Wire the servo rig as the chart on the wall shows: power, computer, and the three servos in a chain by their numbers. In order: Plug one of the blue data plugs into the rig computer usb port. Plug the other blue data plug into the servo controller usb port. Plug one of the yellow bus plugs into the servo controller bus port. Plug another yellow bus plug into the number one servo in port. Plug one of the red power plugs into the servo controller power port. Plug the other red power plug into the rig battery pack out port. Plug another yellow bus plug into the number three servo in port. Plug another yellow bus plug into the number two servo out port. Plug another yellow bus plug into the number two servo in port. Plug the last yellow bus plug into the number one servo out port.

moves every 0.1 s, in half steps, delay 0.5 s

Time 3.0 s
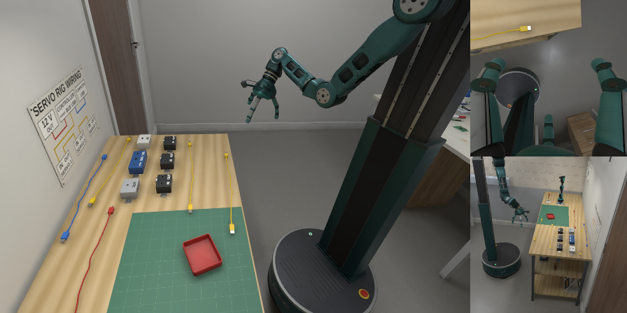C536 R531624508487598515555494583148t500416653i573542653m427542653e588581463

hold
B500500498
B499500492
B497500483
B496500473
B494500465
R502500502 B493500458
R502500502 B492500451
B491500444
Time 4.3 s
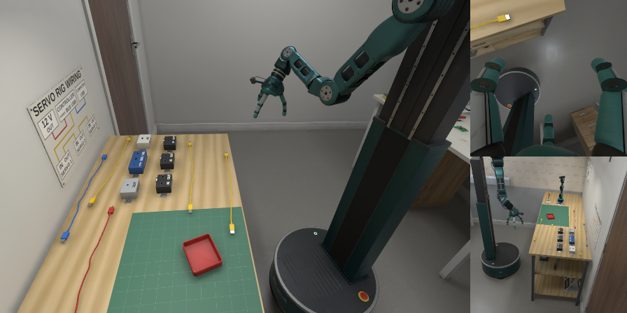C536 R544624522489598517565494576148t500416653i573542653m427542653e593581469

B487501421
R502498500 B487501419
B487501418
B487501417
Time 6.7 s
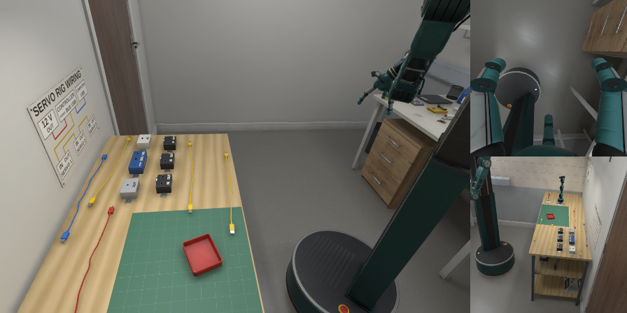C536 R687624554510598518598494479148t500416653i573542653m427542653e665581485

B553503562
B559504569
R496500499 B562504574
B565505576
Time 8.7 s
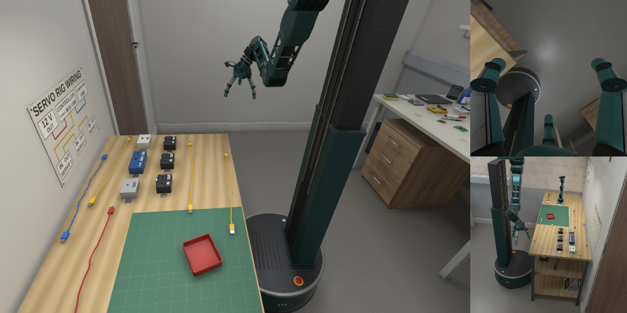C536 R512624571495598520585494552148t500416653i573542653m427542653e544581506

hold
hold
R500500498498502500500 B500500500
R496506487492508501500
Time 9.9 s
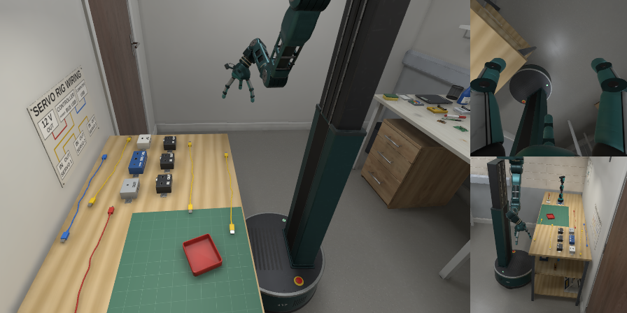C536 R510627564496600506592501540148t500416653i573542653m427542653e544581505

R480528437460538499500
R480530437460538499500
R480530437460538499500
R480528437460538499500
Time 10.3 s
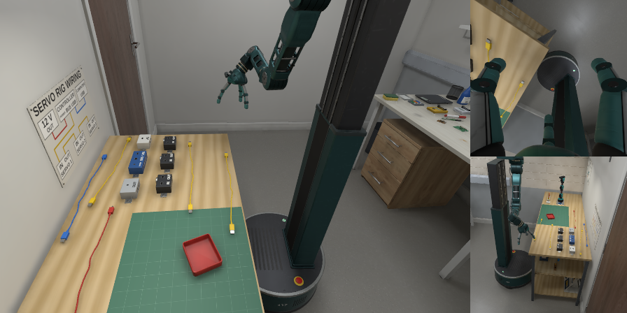C536 R505632551494597478599509511148t500416653i573542653m427542653e543583502

R480528437458538498500
R481530435458538498500
R481530435458538498500
R481528435458540498500
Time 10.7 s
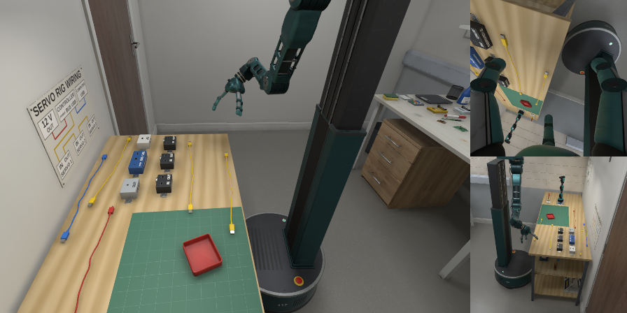C536 R500638536484586452598507479148t500416653i573542653m427542653e544585497

R480528437460538497500
R484526441464534497500
R485524447468530498500
R489518460474524498500
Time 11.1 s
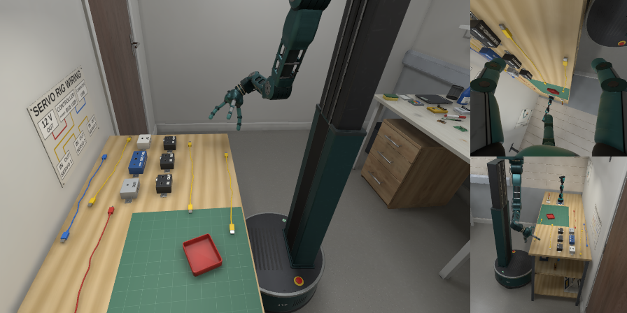C536 R495644522468568434588494452148t500416653i573542653m427542653e546588490

R492512471480516499500
R496506485490508499500
hold
hold
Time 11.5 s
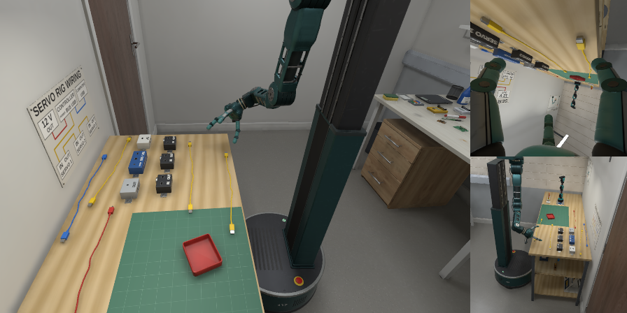C536 R491649508450548428572476435148t500416653i573542653m427542653e548590481

R500500500
hold
hold
R481490493505496505500t500505500i495497500m505497500
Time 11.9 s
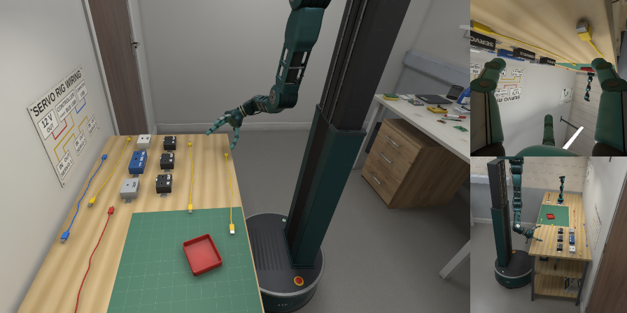C536 R489651503443540428565467431148t500416653i573542653m427542653e550591477

R461478487511492508500t500511500i491495500m509495500
R444466482515486510500t500511500i490494500m510494500
R432458479518484513500t500509500i491495500m509495500
R423452473520482515500t500506500i491495500m509495500
R417448471522482517500t500505500i491495500m509495500
R413446470524482517500t500506500i491495500m509495500
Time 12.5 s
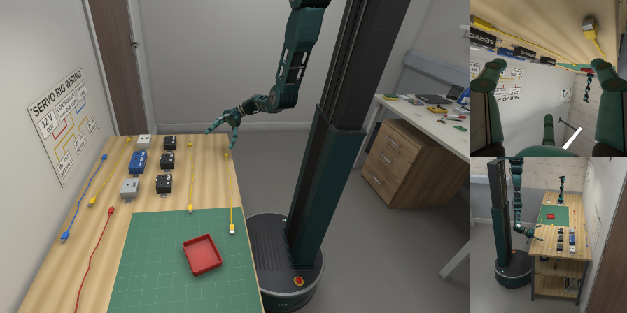C536 R486650502444541428567471432145t500419653i570540653m430540653e549591476

R413446470526482518500t500507500i491495500m509495500
R415446470526484518500t500508500i490494500m510494500
R415446470526484518500t500508500i490494500m510494500
R413444470524486517500t500508500i490494500m510494500
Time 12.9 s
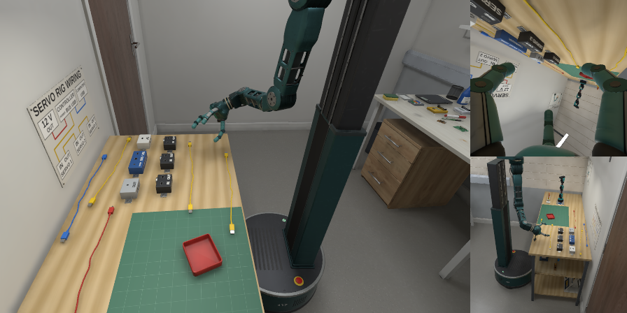C536 R471641497450546427577487438119t500431653i558533653m442533653e547591475

R416444468524488515500t500508500i490494500m510494500
R416446468526488516500t500508500i490494500m510494500
R416444468526488516500t500508500i489494500m511494500
R416444466526490514500t500512500i489494500m511494500
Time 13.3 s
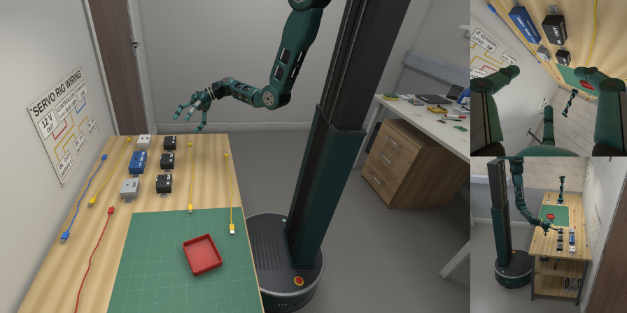C536 R452630491453554431585508448096t500440653i547527653m453527653e542591476

R416444466526490514500t500512500i489494500m511493500
R416444466526492514500t500513500i489493500m511493500
R416444466526494514500t500513499i489493499m512493499
R418444465528494514500t500513499i493496499m506497499
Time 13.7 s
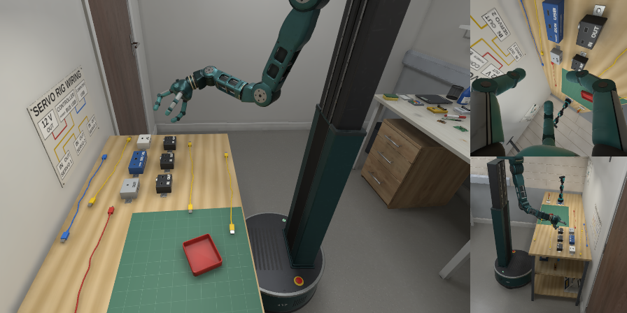C536 R433618484453562437588527461071t500450653i535520653m465520653e533589478

R418444467529496512500t500513500i495497500m505497500
R418444465527498512500t500512500i496498500m503498500
R416442464527498512500t500502499i495497498m505497498
R418442465529498510500t500512494i481489490m519489490
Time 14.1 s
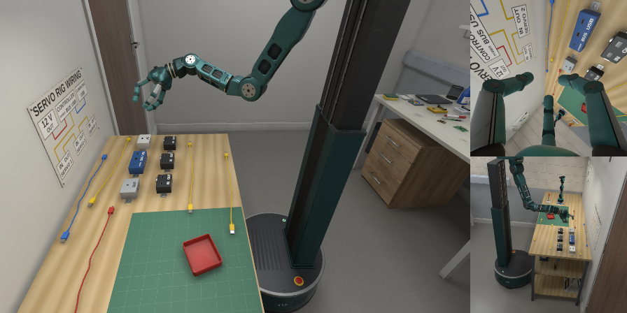C536 R415606478451569447587541474041t500464653i522513653m478513653e520584479

R418442465529500510500t500503500i499500500m501500500
R420442465529500512500t500509497i492495495m508495495
R422442465529502512500t500514493i484491488m516490488
R430448466527502510500t500497502i505503503m495503503
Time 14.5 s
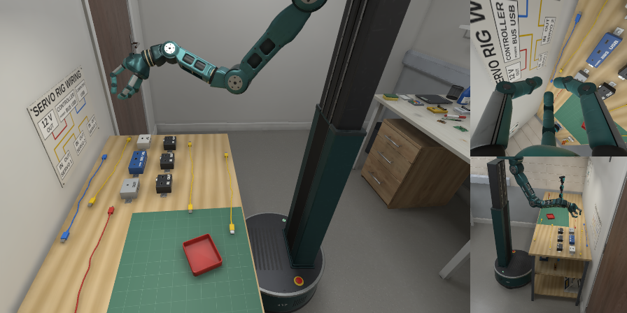C536 R397594471447575460584553487020t500480653i515509653m485509653e506577477

R439454472523502509500t500494505i508505505m492505505
R454466480517502506500
R468474485513502506500
R483486492
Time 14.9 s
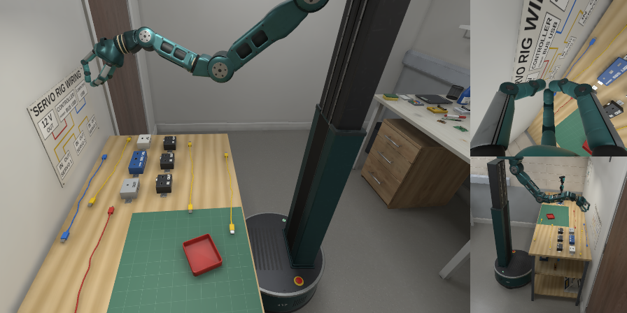C536 R378581464441578477580560500002t500487649i507504648m493504648e492566472

hold
hold
hold
R500504500
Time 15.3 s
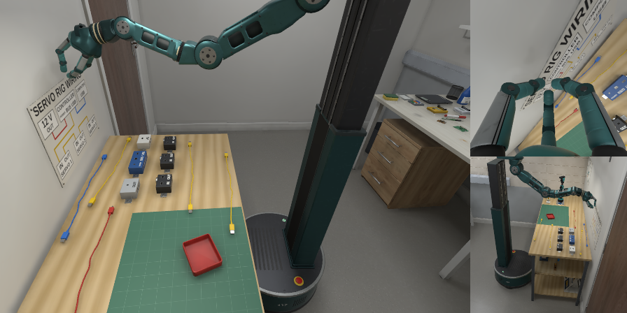C536 R366573458437577490577564509014t500484653i513507652m487508652e481553466

R500510500e500510500
R500518500e500520500
R500524500e500526500
R500528500e500530500
R500534500e500536500
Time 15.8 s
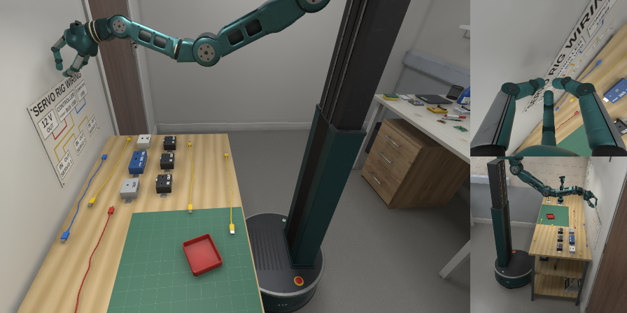C536 R365571458436577491576564510015t500484653i514508652m486508653e480551465

R500542500e500542500
R500548500e500544500
R500554500e502546500
R500552500e502546500
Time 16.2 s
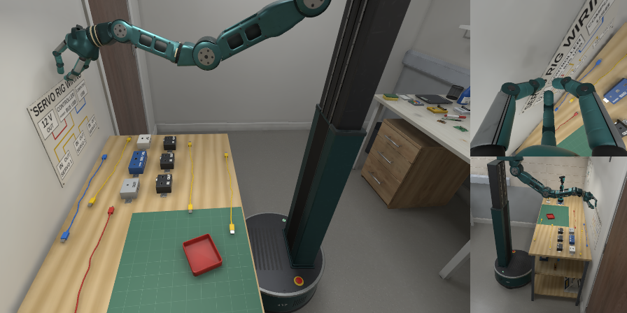C536 R365575458436577491576564510015t500484653i514508652m486508653e480554465

R500546500e500544500
R500540500e500542500
R502540500e500542500
R502538500e500540500
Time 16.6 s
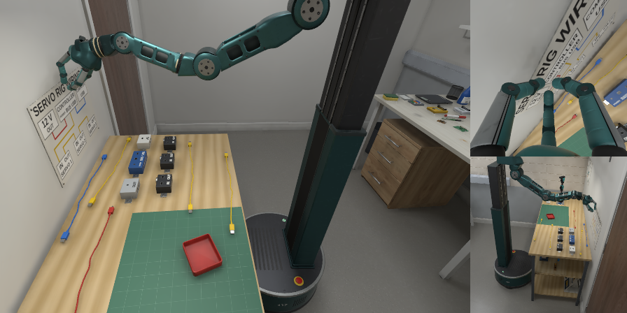C536 R365584458436576491576564510015t500484653i514508652m486508653e480563465

R500536500e500538500
R500540500e500540500
R500540500e500540500
R500538500e500540500
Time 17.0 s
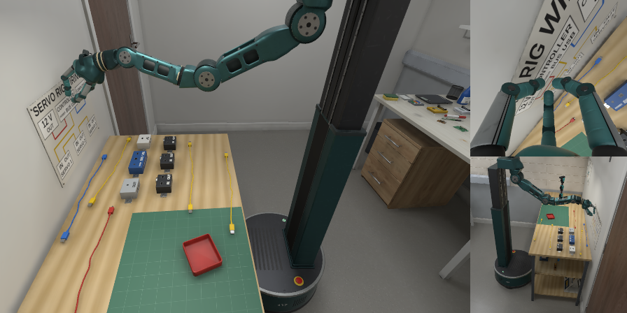C536 R365595458436577491576564510015t500484653i514508652m486508653e480573465

R500540500e500540500
R500542500e500540500
R500542500e500540500
R500538500e500540500
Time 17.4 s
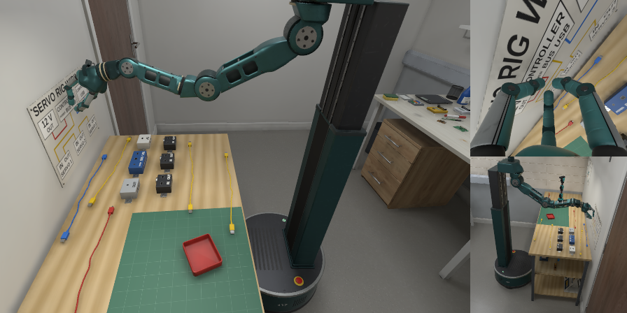C536 R365603458436576491576564510015t500484653i514508652m486508653e480581465

R500538500e500540500
R500538500e500540500
R500540500e500540500
R500538500e500540500
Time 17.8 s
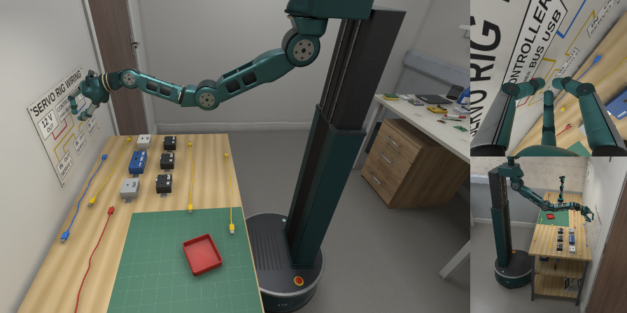C536 R365612458436577491576564510015t500484653i514508652m486508653e480590465

R500542500e500542500
R500542500e500542500
R500544500e500542500
R500540500e500542500
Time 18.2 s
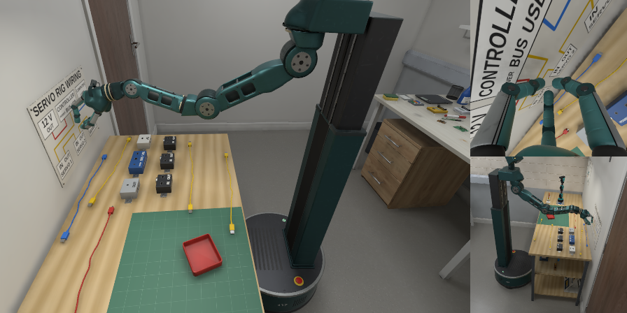C536 R365621458436576491576564510015t500484653i514508652m486508653e480599465

R500540500e500542500
R500540500e500542500
R500542500e500542500
R500544500e500542500
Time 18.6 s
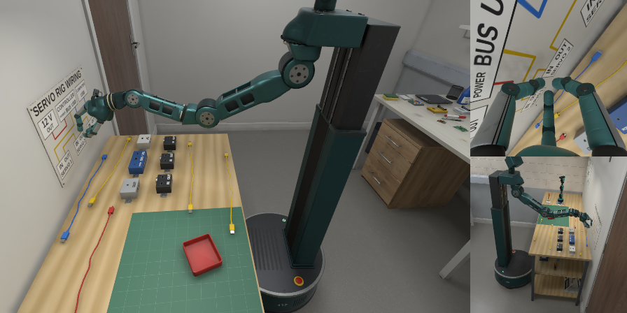C536 R365630458436577491576564510015t500484653i514508652m486508653e480608465

R500542500e500542500
R500542500e500542500
R500542500e500542500
R500542500e500542500
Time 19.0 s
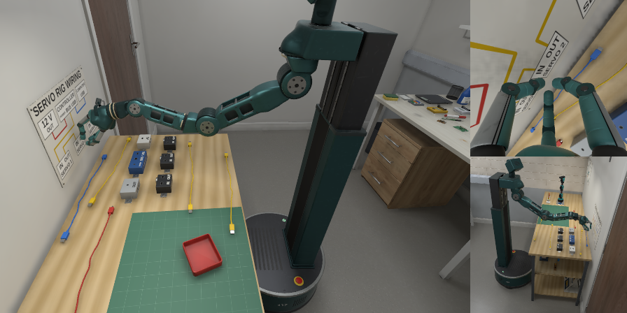C536 R365639458436576491576564510015t500484653i514508652m486508653e480617465

R500542500e500542500
R500540500e500542500
R500540500e500542500
R500536500e500542500
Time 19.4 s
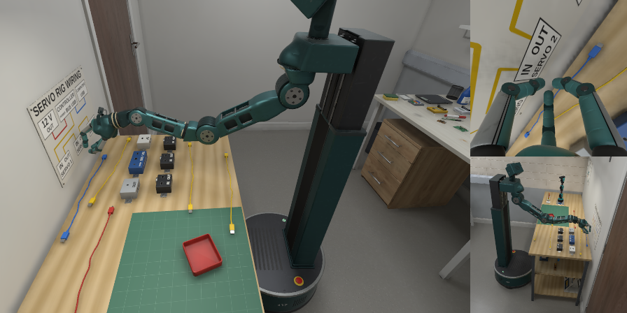C536 R365648458436576491576564510015t500484653i514508652m486508653e480626465

R500530500e498540500
R500522500e500530500
R500516500e500518500
R500510500
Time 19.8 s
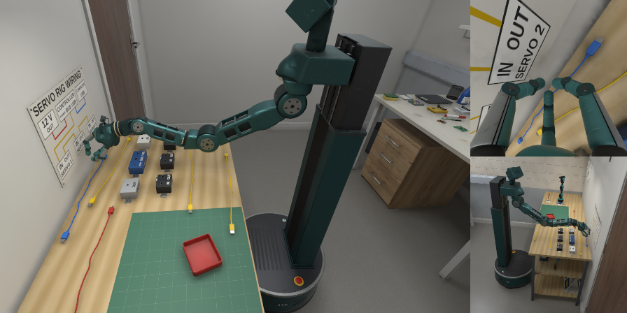C536 R365657458436577491576564510015t500484653i514508652m486508653e480635465

hold
hold
hold
hold
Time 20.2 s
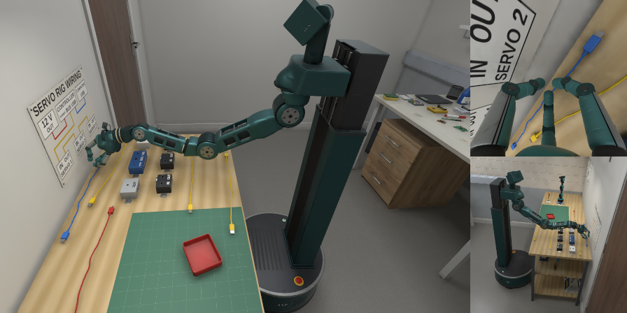C536 R365664458436577491576564510015t500484653i514508652m486508653e480644465

hold
hold
R486508500502500500500
R474518498
R476524499
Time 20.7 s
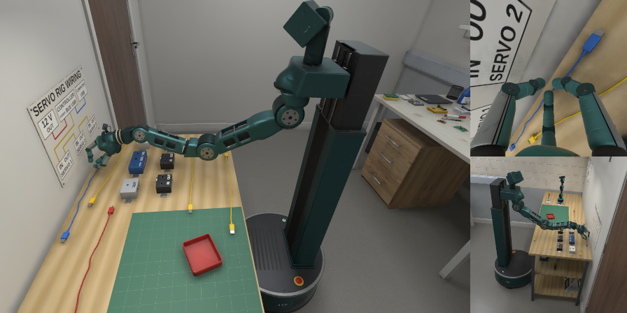C536 R365665458436576491576564510015t500484653i514508652m486508653e480644465

R486528498
R494524499
R498520500
hold
R502504500
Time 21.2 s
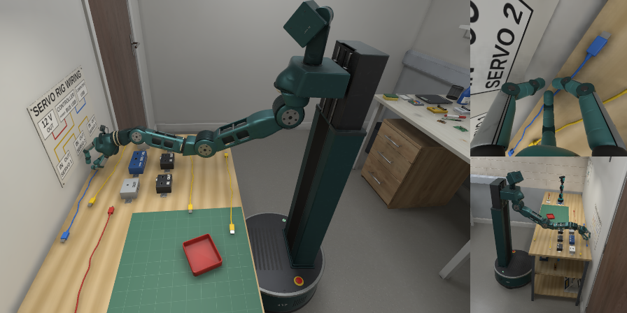C536 R361668458436577492576564510015t500484653i514508652m486508653e478641464

R516500502
R532500504
R538502505
R539500507
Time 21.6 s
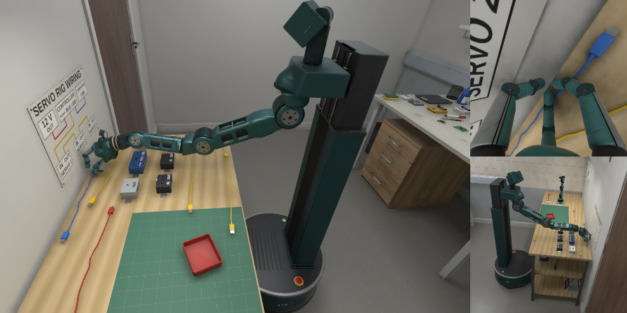C536 R360672458436577492576564510015t500484653i514508652m486508653e476637464

R539500507
R537502507
R538502505
R534500505
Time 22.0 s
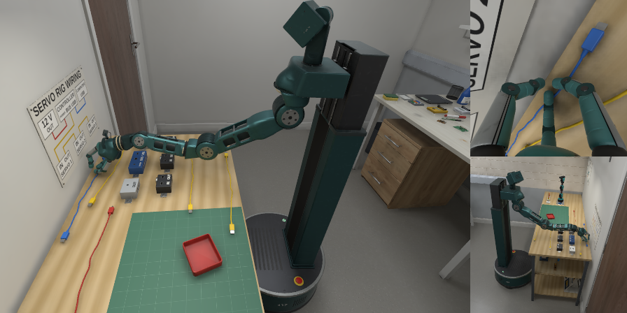C536 R364672458436576492576564510015t500484653i514508652m486508653e479644465

R518490502
R500480500
R486468498
R484466498
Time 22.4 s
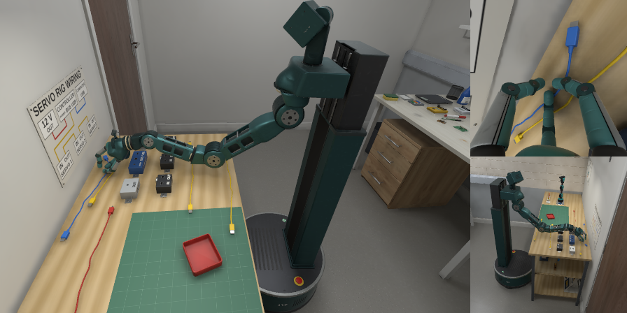C536 R373672460436576492576565510015t500484653i514508652m486508653e486654465

R490476499
hold
hold
hold
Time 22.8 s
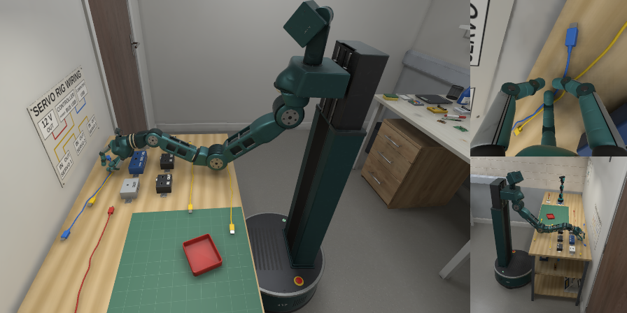C536 R375670460436576492576564510015t500484653i514508652m486508653e489657465

R498498500512494500500t500495500i504503500m496502500
R498494500526490500500t500491500i508505500m492504500
R496492499536484499500i507504500
R496492501545480498500
R495492503553478497500
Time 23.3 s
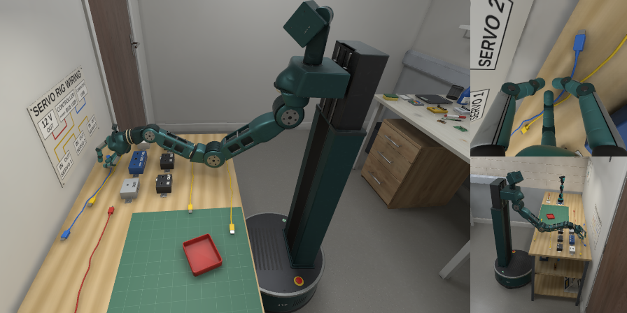C536 R374665460436577492576564510015t500484653i514508652m486508653e486654465

R495490503557476498500
R495490503557474498500
R495494505557472498500
R495494505557470496500
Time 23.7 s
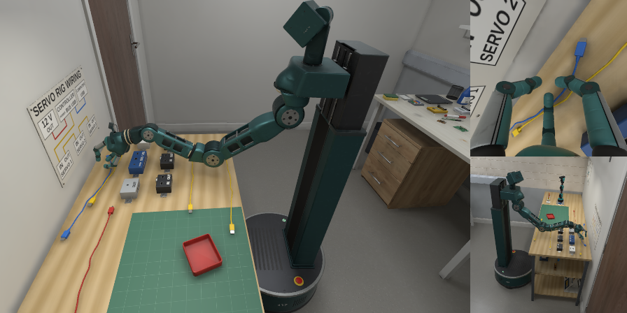C536 R373665460437578500575561526029t500477653i520511652m481511652e485652464

R497494506557470496500
R497494506555468495500
R497494506555468493500
R497492508555468493500
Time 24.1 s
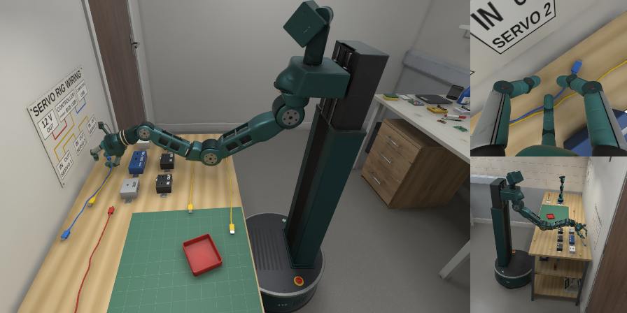C536 R372663462437575521568541560033t500475653i521512653m479512653e483649462

R497492508554466491500
R497492508552464489500
R499492508552464487500
R501492510552464487500
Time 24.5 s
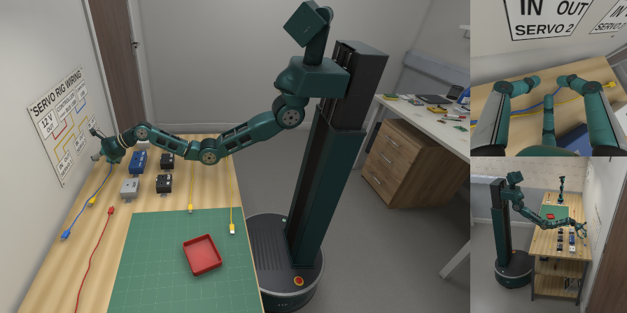C536 R371661463433565536552507585033t500475653i521512653m479512653e482647461

R501492510551462485500
R503492510549462484500
R503490510549462482500
R503488510549462482500
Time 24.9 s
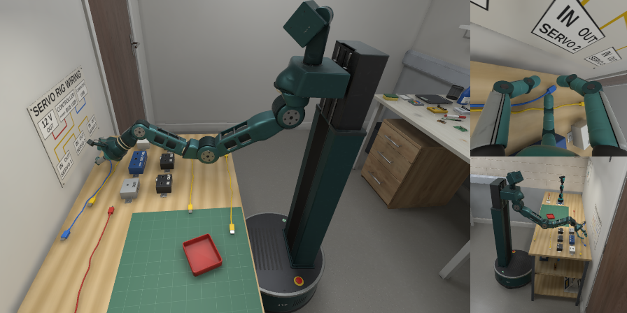C536 R370659465426553542528468590033t500475653i521512653m479512653e480645460

R505488511549460482500
R505488511547460484500
R505490511547460484500
R507490511549462484500
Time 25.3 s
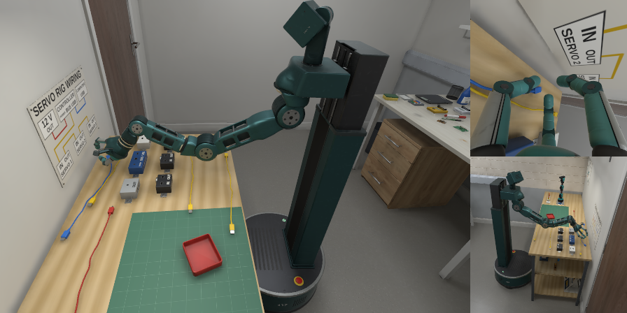C536 R371658467420546539499434575033t500475653i521512653m479512653e478642461

R507488511548462486500
R507488509548460488500
R507490511548460488500
R505490511548462488500
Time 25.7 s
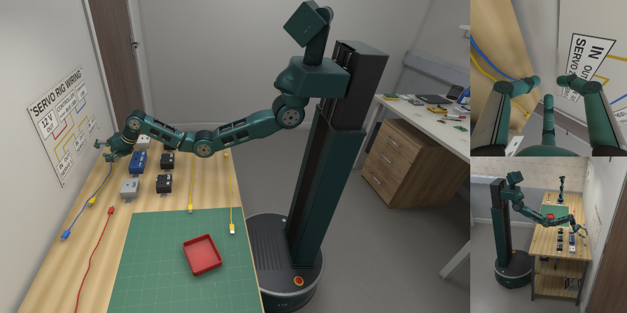C536 R371655469415544531471414542033t500475653i521512653m479512653e477638461

R505490511550462491500
R505492509549462493500
R505494509550462491500
R505496509552464491500
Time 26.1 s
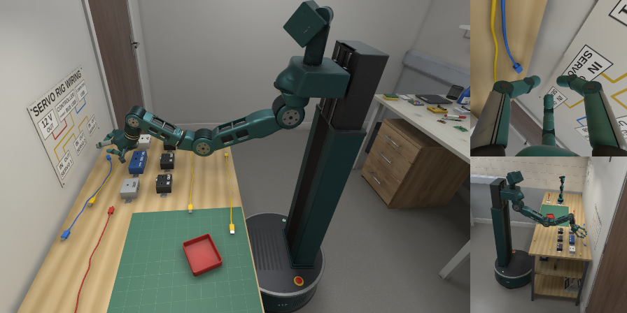C536 R373653471412544520455411499033t500475653i521512653m479512653e476637461

R503496510551464493500
R501500510553464495500
R501504510555464495500
R499506508555464495500
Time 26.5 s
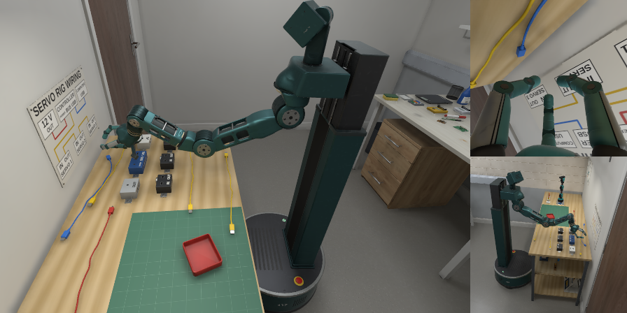C536 R374651473411545511455423454033t500475653i521512653m479512653e477639461

R499508508555466493500
R497510510555466493500
R495512509555466493500
R493514509556468491500
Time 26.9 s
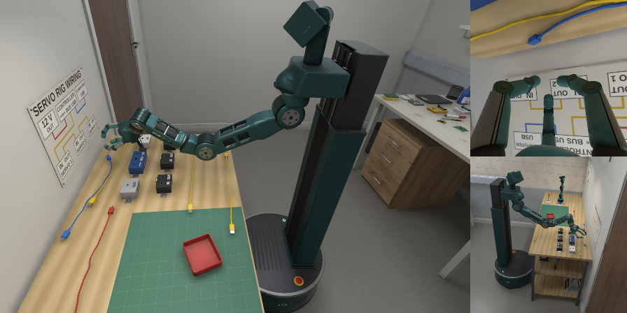C536 R374650475412548504469451418033t500475653i521512653m479512653e479643461

R491516507556468489500
R489520507556470488500
R489522507556470486500
R489522507557472482500
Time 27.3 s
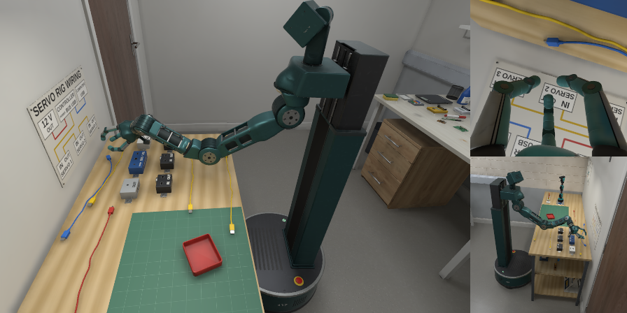C536 R374652477414552502493491401033t500475653i521512653m479512653e482648461

R489524507557474480500
R487526504556474477500
R490526503552478477500
R494516501532488484500
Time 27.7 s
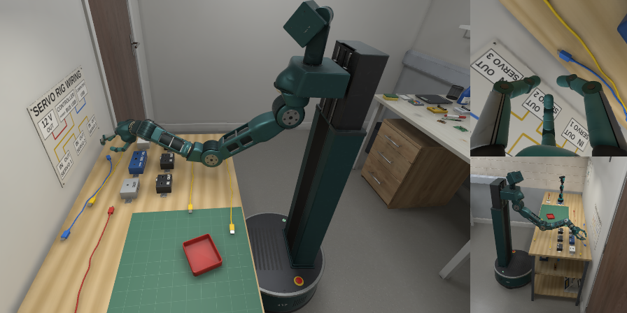C536 R372656479419558505517532407033t500475653i521512653m479512653e484651462

hold
hold
hold
R498510502517492492500
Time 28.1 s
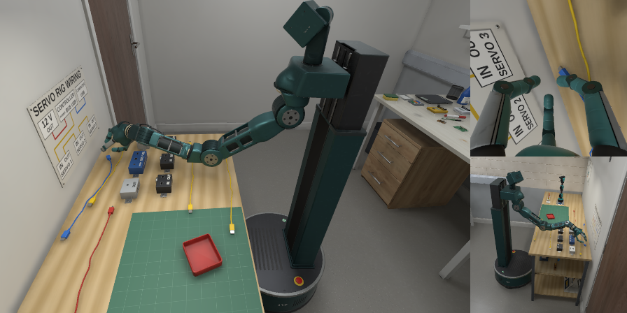C536 R370661481427567515542561433033t500475653i521512653m479512653e483650462

R494518501533486482500
R494518501533488482500
R496512501524490487500
R498506500513494494500
